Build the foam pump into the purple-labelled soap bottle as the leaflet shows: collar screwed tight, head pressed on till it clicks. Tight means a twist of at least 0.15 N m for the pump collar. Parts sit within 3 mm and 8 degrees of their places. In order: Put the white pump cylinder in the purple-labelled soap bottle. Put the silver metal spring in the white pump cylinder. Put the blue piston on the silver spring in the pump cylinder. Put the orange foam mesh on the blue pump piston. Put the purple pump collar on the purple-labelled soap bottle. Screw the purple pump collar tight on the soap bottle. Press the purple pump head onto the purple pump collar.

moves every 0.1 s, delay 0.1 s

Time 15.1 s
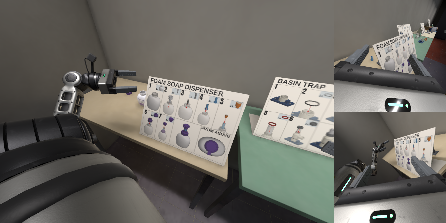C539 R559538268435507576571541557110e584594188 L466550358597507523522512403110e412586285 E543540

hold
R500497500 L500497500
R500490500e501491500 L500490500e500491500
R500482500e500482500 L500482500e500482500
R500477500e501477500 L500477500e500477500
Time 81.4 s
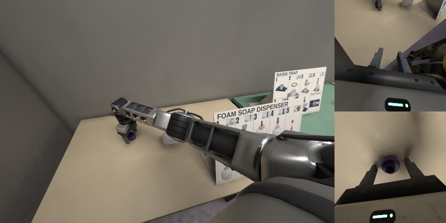C541 R448630341501600500526500596076e510567305 L418597245544564563582500443039e428579149 E475541

R500500500499500500469
hold
hold
hold
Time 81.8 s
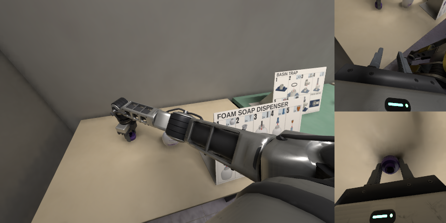C541 R448631341501600499526501597047e510567305 L418597245544564563582500443039e428579149 E475541

hold
R500500500501500500497
hold
R501500500500500500500
hold
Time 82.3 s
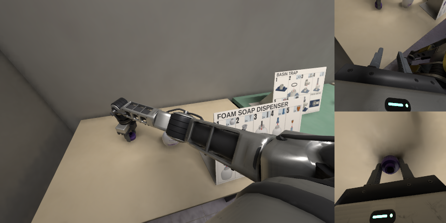C541 R448630341500600500526500597048e510567305 L418597245544564563582500443039e428579149 E475541

R500495500 L503501504
R499486500500499500500 L507502510501502499500
R500472501500492500500 L514503520503504498509
R501459501499482500500 L520505531505507497500
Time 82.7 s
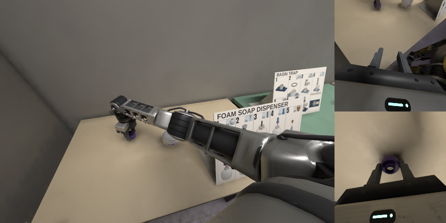C541 R448626341500600500524500597048e511567306 L420597249546563563581500442039e427579150 E475541

R502449502499472499500 L524506538506510495516
R504444503498464499500 L526505542507512494500
R507444504498460498500e503476512 L527505544507512494516
R509447504498458498500 L528505544507511493500e488524546
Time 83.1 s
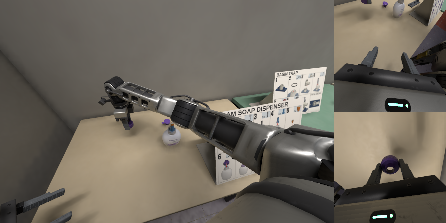C541 R450604342501600499479501598048e514559312 L431600265559553561572500430078e418586162 E475541

R512452504498457499500 L529506543507510493515e498524547
R515456504498457499500e514468516 L531507542506509493500e504522546
R519462504498456499500e521462518 L532507541505508493514e509519545
R524468504497456499500e526461517 L533507540505507493500
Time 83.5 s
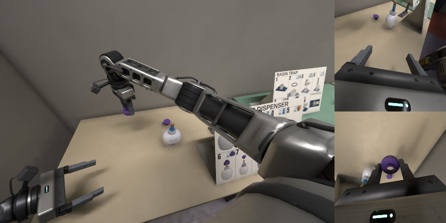C541 R455583344504600499425504566048e517548317 L443603284573541555560499420108e415595182 E475541

R528476503497457500500e531466515 L534506539505506493500
R532483502497457500500e537472512 L534506539505505493500
R535491500497457501500e541480509 L534506540505505493500
R537500497497457501500e542491507 L535505540505505493500
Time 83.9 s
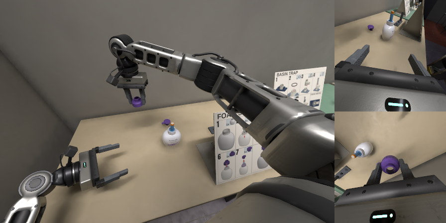C541 R468574345505600498400505506048e531533324 L458606301581529550553499415109e421602201 E475541

R539509494498456501500 L535504539504505493500
R540516491499456502500 L535505538504505493500
R541523488500458503500 L535509534504505493500
R541527487500461503500 L533511530503505494500
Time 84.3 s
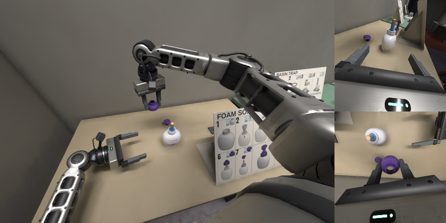C541 R485579342503600499417502444048e550533326 L472609317588517545546500411109e430603219 E475541

R536526487500468502500 L528512523502504496500
R527520489500477501500 L521511515501502498500
R518512493500486500500 L513509507501500499500
R510506496500493499500 L507506503
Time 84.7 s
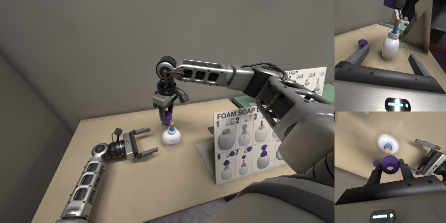C541 R499588337500600500447500415048e568538323 L483614326591511541541500409109e437601232 E475541

R505502499 L503504502500500500500
R502501500
hold
hold
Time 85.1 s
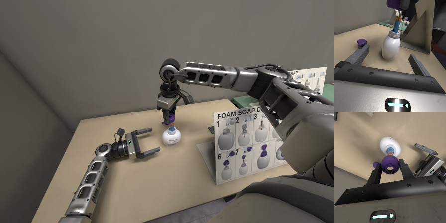C541 R501590337501600500451500413048e571539322 L484615327591511541541500409109e439600233 E475541

hold
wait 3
Re502493500
Re501483501
Re502479501
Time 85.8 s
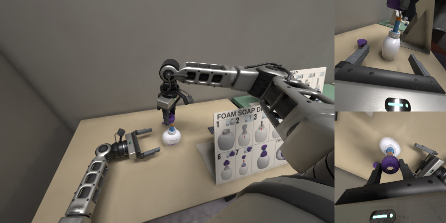C541 R501590337501600500451501413048e571538322 L484615327591511541541500409109e439600233 E475541

R500500499e500477500
R500500499500499501500e501476499
Re498476499
R500500500500500500500e496478499
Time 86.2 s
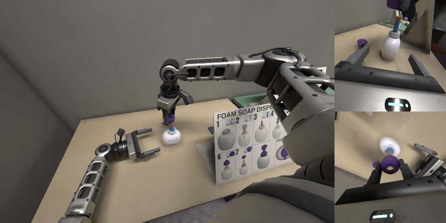C541 R501590337500600501451500413048e571528323 L484615327591511541541500409109e439600233 E475541

Re496475498 L500500500
Re495474497
Re494481498
hold
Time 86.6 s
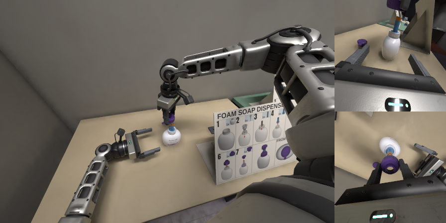C541 R501589337500600501451501413048e569517322 L484615327591511541541500409109e439600233 E475541

hold
hold
R506501495500500500490 L507502502
R511502491499500500500 L513503504
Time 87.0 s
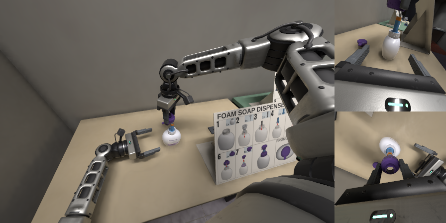C541 R501590336500600501451501413048e569516322 L485615327591511541541500409109e439600233 E475541

R510505493 L518503505500500499500
R505509497 L520503506
R501510499 L521504507
R500508500 L520504508
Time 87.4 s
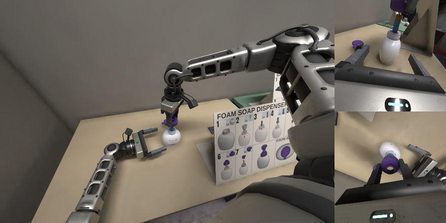C541 R504592334500600500451500413047e572517321 L493616329591510541541500409109e443600235 E475541

R500508500 L520503508e506496510
R500508500 L520502509e503495511
R500509500 L520503508e506495511
R500510500 L519502508
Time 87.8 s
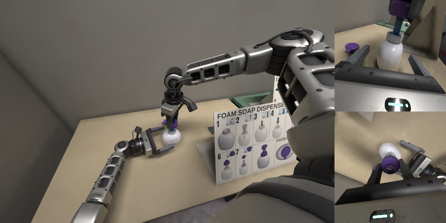C541 R504596334500600500451500413047e572519321 L503618333591510541541500409109e447597241 E475541

R500511500e498501501 L516502507
R500511500 L512501505
R500511500 L507501503e499497505
R500511499 L504500502500500500473e495497504
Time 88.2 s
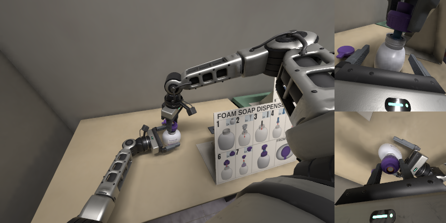C541 R504600334500600500451500413047e571519322 L508618336591510541541500409109e450595244 E475541

R500511500 L501501501
R500511500 L501500500500500500462
R500509500 L500500500
R500507500
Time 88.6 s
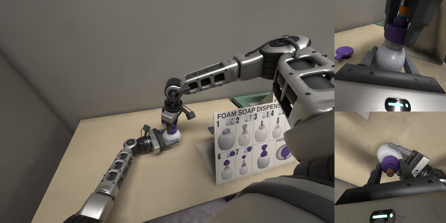C541 R504606334500600500451500413047e570522322 L509619336591510541541500409065e449595245 E475541

R500504500
hold
R501501499
hold
R501501499500502500500
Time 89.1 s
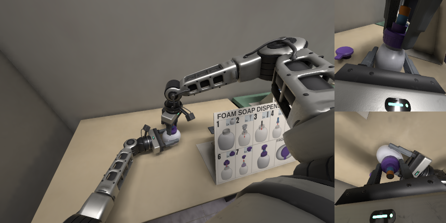C541 R504606334500600500451500413047e569522323 L509619336591510541541500409065e449595245 E475541

R501501499500513500500
R501501499500527500500
R501501500500541500500
R501501500500552500500e499498500
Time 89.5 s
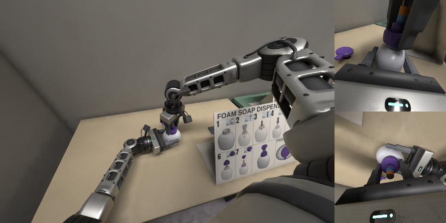C541 R504606334500600500429500429047e569523323 L509619336591510540541501409065e449595245 E475541

R501501500500557500500
R501501500500558500500
R501501500500558499500e499496500
R501501500500558499500
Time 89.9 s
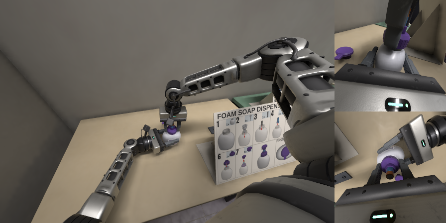C541 R504607334499600500400499505047e570522323 L509619336591510540541500409065e449595245 E475541

R501501500500559499500
R502501499500559499500
R502501499500558499500e498497500
R501501499499558499500
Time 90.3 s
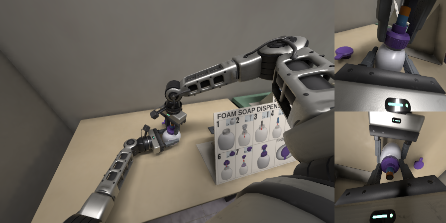C541 R504607334499600501438499579047e569522323 L509619336591510540541500409065e449595245 E475541

R501501499499558499500
R501501499499558500500e499497500
R501501499499558500500
R501501499499558499500
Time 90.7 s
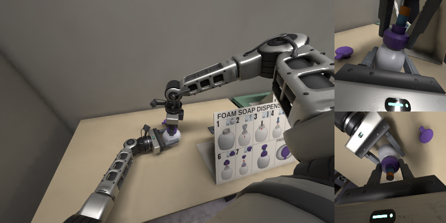C541 R504607334499600500529500596047e568520323 L509619336591510540541500409065e449595245 E475541

R501501499499558499500
R501501499500558499500e499497500
R501501499500558499500
R501501499499558499500
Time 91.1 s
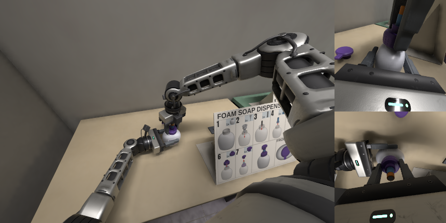C541 R504607334499600501586500550047e568520323 L509619336591510540541500409065e449595245 E475541

R501501499499558499500e503504500
R502501499499558499500
R502501499499558499500
R501501499499558499500
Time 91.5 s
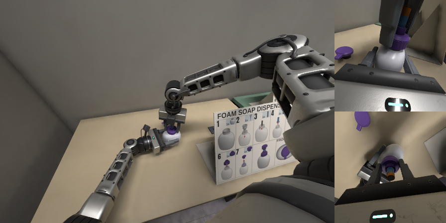C541 R504607334499600500591501458047e569521323 L509618336591510540541500409065e449595245 E475541

R501501499499558499500
R501501499499556499500
R501501499499547499500e498496500
R501501499499535499514
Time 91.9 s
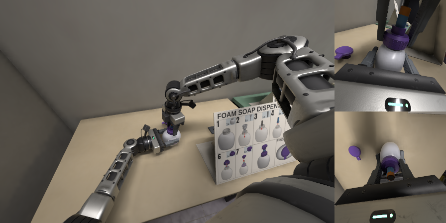C541 R504607334499600500540501408047e569522323 L509618336591510540541500409065e449595245 E475541

R501501499499520499510
hold
hold
R500499500500497500500
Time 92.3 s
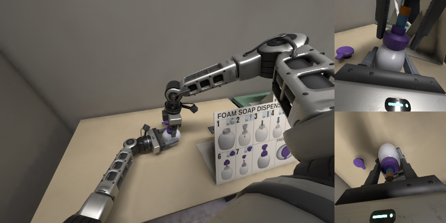C541 R504607334500600500516500401057e568521323 L508618336591510541541500409065e449595245 E475541

R500500500500487500500
R500500500500474500500
R500500500500460500500
R500499500500449500500
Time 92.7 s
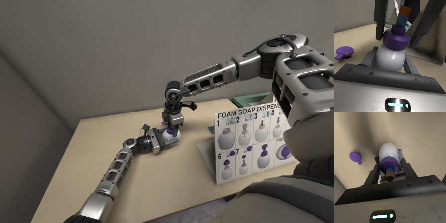C541 R504607334500600500542500409057e568521323 L508618336591510541541500409065e449595245 E475541

R500500500500444500500e501499500
R500500500501444500500
R500500500501444500500
R500500500500444500500
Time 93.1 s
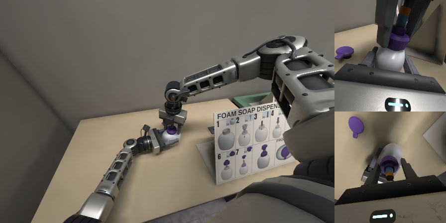C541 R504607334500600500595500469057e569522323 L508619336591510541541500409065e449595245 E475541

R500500501500444500500e500500500
R500500501500444500500
R499500500500443500500
R500500499500443500500
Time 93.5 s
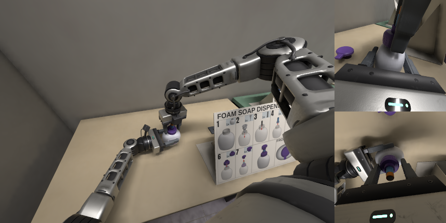C541 R504608334500600500587500550057e569522323 L508619336591510541541500409065e449595245 E475541

R500500500500444500500e500499500
R500500500500444500500
R500500500500444500500
R500500500500444500500
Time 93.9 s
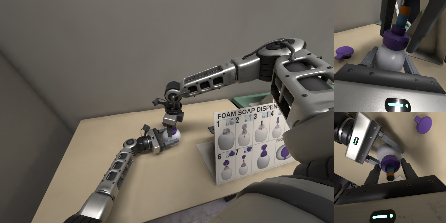C541 R504608334500600500510500599057e569523323 L508619336591510541541500409065e449595245 E475541

R500500500500443500500e499499500
R500500500500443500500
R500500500500444500500
R500500500500444500500
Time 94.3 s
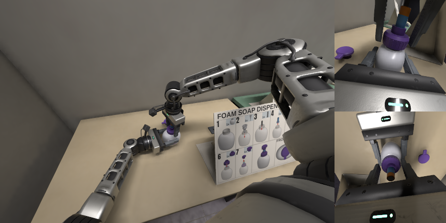C541 R504607334500600500441500580057e569523323 L508619336591510541541500409065e449595245 E475541

R500500500500444500500e500499500
R500500500500444500500
R500500500500444500500
R500500500500444500500
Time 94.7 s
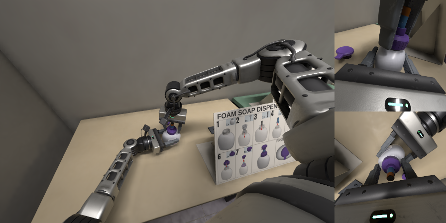C541 R504608334500600500400500510057e570524323 L508619336591510541541500409065e449595245 E475541

R500500500500443500500e499499500
R500500500500445500500
R500500500500454500500
R500500500500466500479
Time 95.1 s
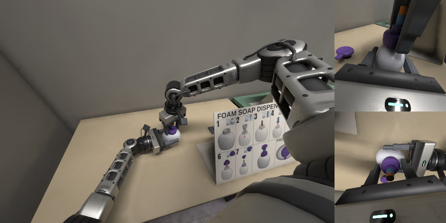C541 R504607334499600500425499434057e570524323 L508618336591510541541500409065e449595245 E475541

R500500500500481500500
hold
hold
hold
